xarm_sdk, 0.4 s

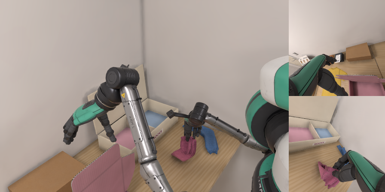R 279 -469 158, 7 0 -100, 6 -100 1, 0, tips 14 37 125, 21 52 126, 4 52 126, -13 47 121, -28 49 110. L 548 -96 430, 0 0 -100, -100 0 0, 96, tips 15 12 123, 21 -106 124, 4 -106 125, -13 -107 122, -28 -104 102. Base. Camera 300 486 913, 14 -85 -50, -99 -15 -3
right.set_servo_cartesian([278.7, -469.4, 157.8, 179.7, -3.9, 3.6])
right.set_gripper_position(2)
right.move_thumb(14.3, 36.8, 125.1)
right.move_index(21.0, 52.3, 126.1)
right.move_middle(4.4, 51.7, 125.6)
right.move_ring(-13.0, 46.6, 121.3)
right.move_little(-27.9, 48.5, 109.5)
left.set_servo_cartesian([548.2, -95.5, 429.9, 179.9, 0.1, -90.0])
left.set_gripper_position(850)
left.move_thumb(15.1, 12.0, 123.1)
left.move_index(21.1, -105.7, 124.2)
left.move_middle(4.0, -106.2, 125.3)
left.move_ring(-12.5, -106.9, 121.5)
left.move_little(-28.1, -104.4, 102.2)
base.move(0.0, 0.0, 0.0)

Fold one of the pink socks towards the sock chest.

right.set_servo_cartesian([295.4, -426.6, 189.6, 180.1, -2.6, 1.3])
right.set_gripper_position(0)
right.move_thumb(16.9, 57.9, 117.4)
right.move_index(19.7, 40.2, 121.4)
right.move_middle(4.8, 46.0, 123.0)
right.move_ring(-12.9, 47.2, 121.2)
right.move_little(-27.8, 48.5, 109.5)
left.set_servo_cartesian([548.1, -95.4, 429.9, 179.9, 0.1, -90.0])
base.move(0.0, 0.1, 0.0)
